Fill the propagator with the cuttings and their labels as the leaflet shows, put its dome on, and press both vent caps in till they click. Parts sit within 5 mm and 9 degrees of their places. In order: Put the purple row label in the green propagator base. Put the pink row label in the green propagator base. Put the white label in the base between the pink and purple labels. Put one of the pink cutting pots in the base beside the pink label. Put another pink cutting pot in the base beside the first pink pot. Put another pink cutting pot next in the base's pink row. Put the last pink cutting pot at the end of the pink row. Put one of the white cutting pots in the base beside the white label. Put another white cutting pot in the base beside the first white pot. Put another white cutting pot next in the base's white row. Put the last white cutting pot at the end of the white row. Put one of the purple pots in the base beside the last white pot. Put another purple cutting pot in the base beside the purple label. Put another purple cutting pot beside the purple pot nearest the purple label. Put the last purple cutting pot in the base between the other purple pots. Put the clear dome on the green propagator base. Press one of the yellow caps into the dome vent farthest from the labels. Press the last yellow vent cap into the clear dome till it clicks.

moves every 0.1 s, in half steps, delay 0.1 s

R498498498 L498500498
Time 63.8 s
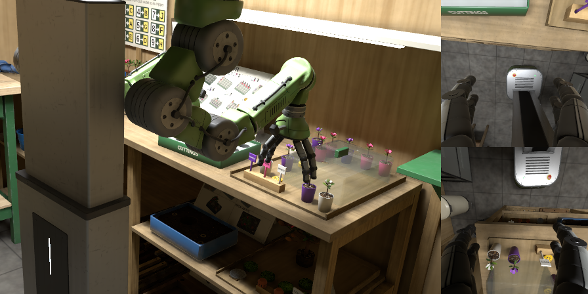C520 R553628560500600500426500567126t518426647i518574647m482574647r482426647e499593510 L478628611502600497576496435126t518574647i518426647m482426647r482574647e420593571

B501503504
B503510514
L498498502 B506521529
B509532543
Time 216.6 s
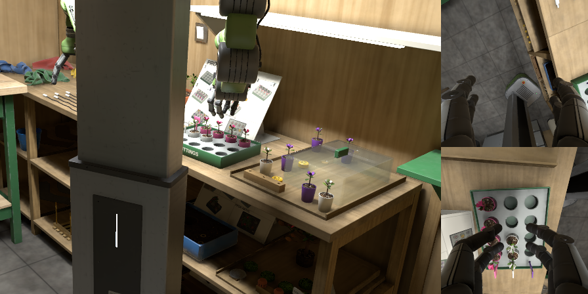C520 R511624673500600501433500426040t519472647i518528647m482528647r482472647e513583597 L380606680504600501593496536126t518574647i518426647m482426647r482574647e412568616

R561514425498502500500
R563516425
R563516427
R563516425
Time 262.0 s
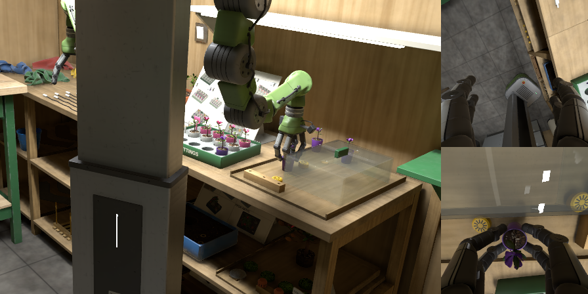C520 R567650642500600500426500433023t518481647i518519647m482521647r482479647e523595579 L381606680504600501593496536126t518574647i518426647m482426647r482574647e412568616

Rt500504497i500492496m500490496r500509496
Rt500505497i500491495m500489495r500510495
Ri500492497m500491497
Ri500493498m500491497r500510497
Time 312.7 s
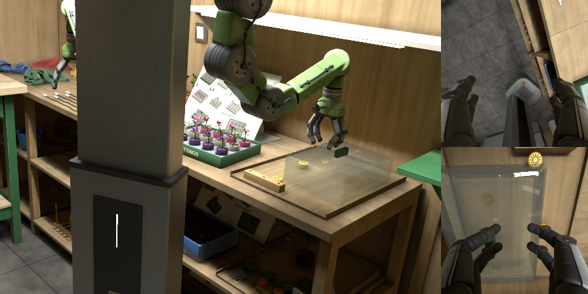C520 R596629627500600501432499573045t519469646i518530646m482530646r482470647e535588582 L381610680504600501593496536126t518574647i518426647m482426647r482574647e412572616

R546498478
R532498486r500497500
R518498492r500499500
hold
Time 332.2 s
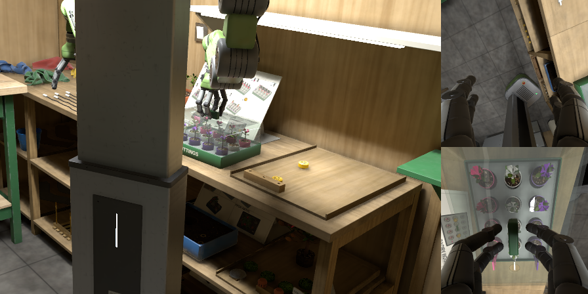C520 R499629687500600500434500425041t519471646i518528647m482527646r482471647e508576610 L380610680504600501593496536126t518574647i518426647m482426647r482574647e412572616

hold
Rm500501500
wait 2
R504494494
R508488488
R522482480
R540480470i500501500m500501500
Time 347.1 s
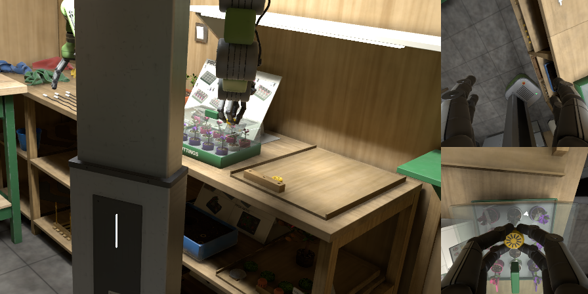C520 R517630672499600501434500425003t520492644i518511645m482513645r482485645e515581595 L380610680504600501593496536126t518574647i518426647m482426647r482574647e412572616

R500500496
R500502496
R500500496i500478489m500478489r500524489
R502498498t499508496i500484493m500484493r500518493
R502502500i500483492r500519492
R502504500i500484493m500485493r500518493
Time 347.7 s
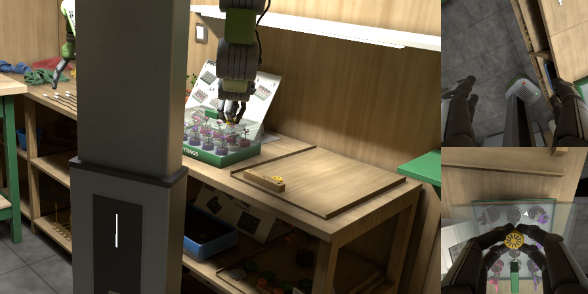C520 R517629672499600500434500425003t520492644i518512645m482513645r482485646e515581595 L380610680504600501593496536126t518574647i518426647m482426647r482574647e412572616

R502506498i500482492m500483492r500520492
Rt498511495i500479491m500480491r500522491
R502504498t498513494i500477489m500477489r500525489
R506502496
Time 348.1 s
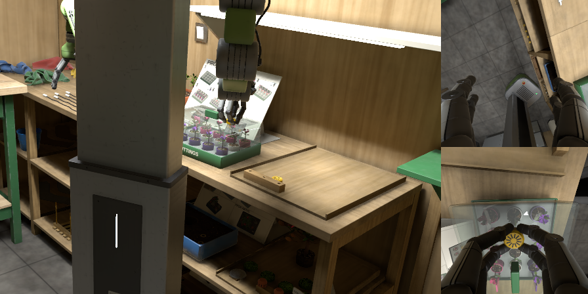C520 R517630672499600501434500425004t520492644i518512645m482513645r482485646e515581595 L380610679504600501593496536126t518574647i518426647m482426647r482574647e412572616

Ri500477488
R504500496
R502498494
R502502494
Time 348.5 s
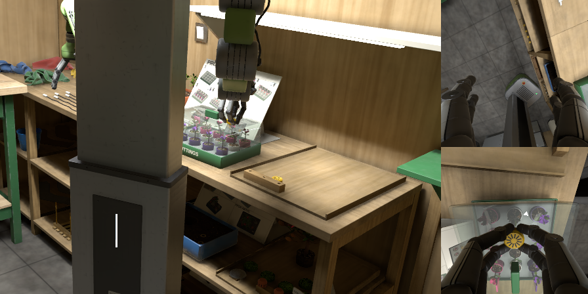C520 R518629672499600500434500425003t520493645i518512645m482513645r482485646e515581595 L380610680504600501593496536126t518574647i518426647m482426647r482574647e412572616

hold
R502506496
R502508496
hold
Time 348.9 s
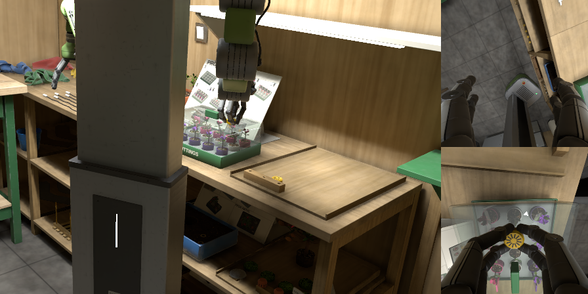C520 R518630672499600501434500425003t520493645i518512645m482513645r482485646e515581595 L380610680504600501593496536126t518574647i518426647m482426647r482574647e412572616

R502506494
R500504492
R500504490
R500504492
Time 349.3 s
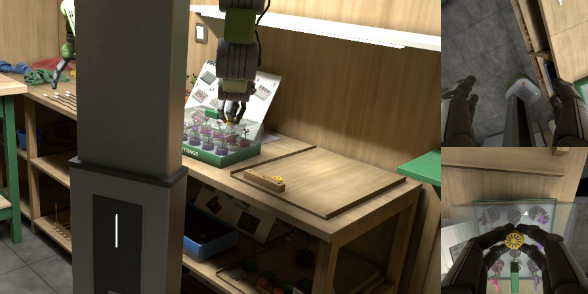C520 R517629672499600501434500425003t520493645i518511645m482513645r482485646e515581595 L380610680504600501593496536126t518574647i518426647m482426647r482574647e412572616

R498500492
R498502494
R500504494
R502506496
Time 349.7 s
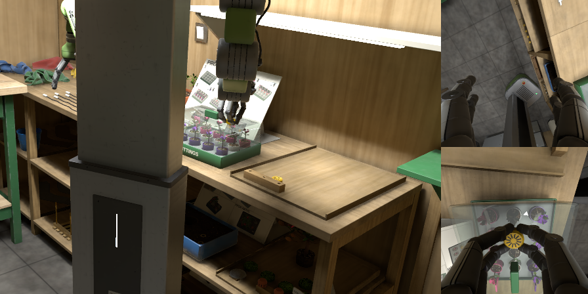C520 R517629671499600501434500425003t520493645i518511645m482513645r482485646e515581594 L380610680504600501593496536126t518574647i518426647m482426647r482574647e412572616

R502508496
R500508496
hold
R500504498
R498504500
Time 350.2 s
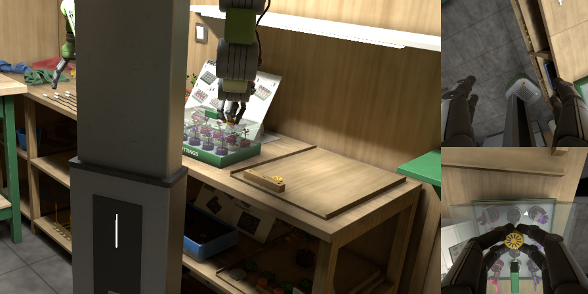C520 R517630671499600501434500425003t520493645i518511645m482513645r482485646e515582594 L380610680504600501593496536126t518574647i518426647m482426647r482574647e412572616

hold
R500502500
R500502502
R500500502
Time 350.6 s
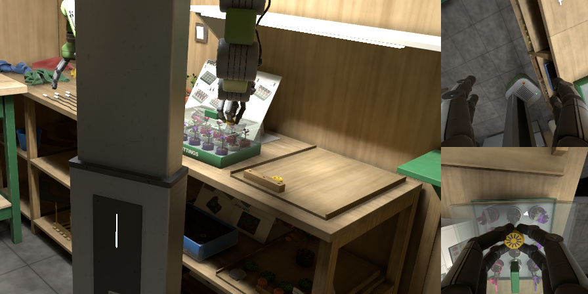C520 R517629672499600501434500425003t520493645i518511645m482513645r482485646e515581595 L380610680504600501593496536126t518574647i518426647m482426647r482574647e412572616

R502498502
R504500500
R504498498t499512494i500478490m500478490r500524489
R506498496t499511494i500479490m500479490
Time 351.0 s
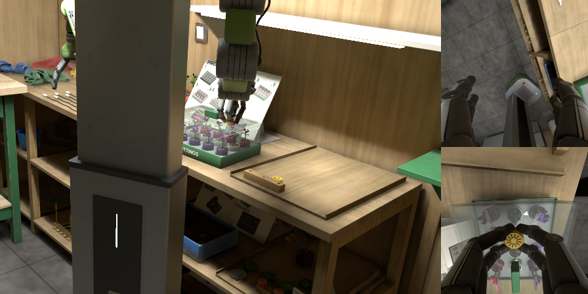C520 R517629672499600500434500425003t520493645i518511645m482513645r482485646e515581596 L380610680504600501593496536126t518574647i518426647m482426647r482574647e412572616

R506500498i500478489m500478489
R504504498t498507496i500484493m500484493r500518492
R504506498t498509495i500481491m500481491r500521491
R504508498t498511494i500478489m500479489r500523489
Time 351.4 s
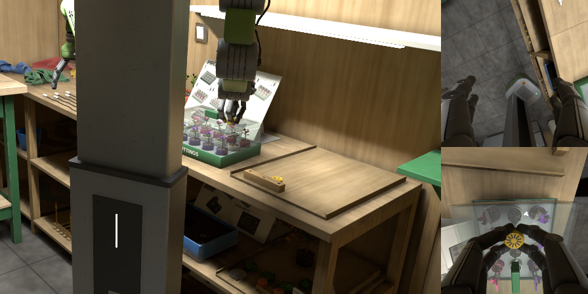C520 R517629672499600500434500425003t520493644i518512645m482513645r482485646e515581596 L380610680504600501593496536126t518574647i518426647m482426647r482574647e412572616

R502508498t499512493i500477488m500477488r500525488
Rt499512494m500477489
hold
hold
hold
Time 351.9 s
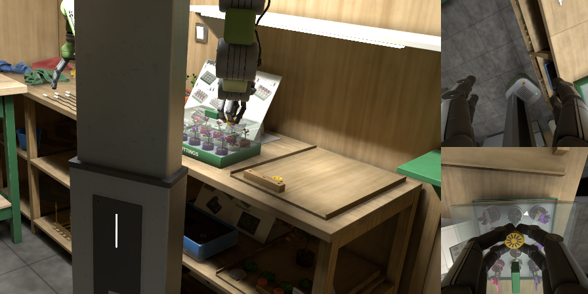C520 R517630672499600501434500425002t520493644i518511645m482513645r482485645e515581596 L380610680504600501593496536126t518574647i518426647m482426647r482574647e412572616

R504504496
R506504494
R506502496
R506500494
R504500494
R502504494
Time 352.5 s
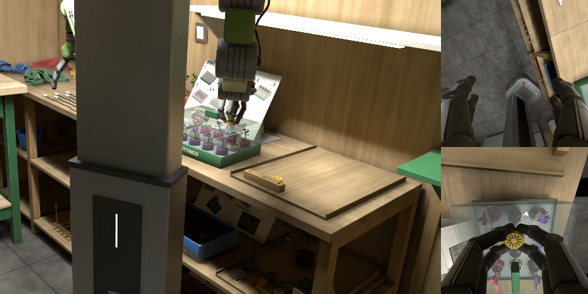C520 R518630672499600500434500425002t520493644i518511645m482513645r482485645e515581595 L380610680504600501593496536126t518574647i518426647m482426647r482574647e412572616

hold
R500506496
hold
R502508494
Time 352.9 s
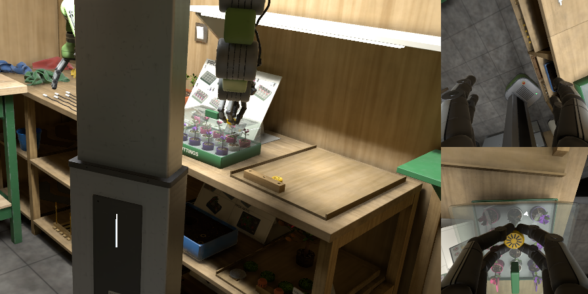C520 R518630672499600501434500425002t520493644i518511645m482513645r482485645e515581595 L380610680504600501593496536126t518574647i518426647m482426647r482574647e412572616

R504506492
R504504490
R502504494
R500506496
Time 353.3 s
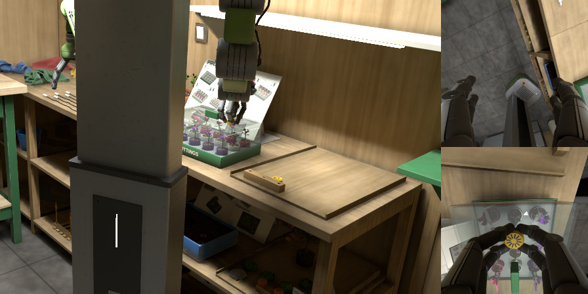C520 R518630672499600501434500425002t520493644i518511645m482513645r482485645e515582595 L380610680504600501593496536126t518574647i518426647m482426647r482574647e412572616

R500508496
hold
hold
R502508496
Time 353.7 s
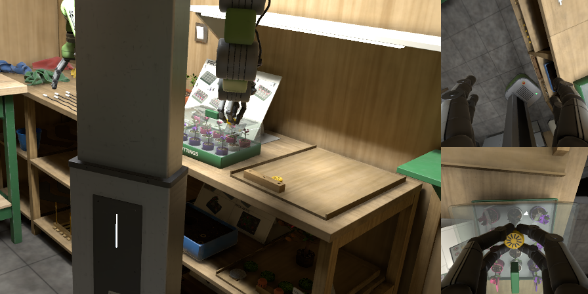C520 R518630672499600501434500425002t520493644i518511645m482513645r482485645e515581595 L380610679504600501593496536126t518574647i518426647m482426647r482574647e412572616

R500506492
R500504490
R502504488
R500502490
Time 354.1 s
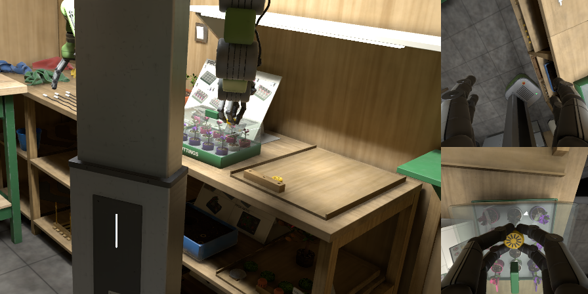C520 R517630672499600501434500425002t520493644i518511645m482512645r482485645e515582594 L380610680504600501593496536126t518574647i518426647m482426647r482574647e412572616

R498502494
R498504496
R500506496
R500508496
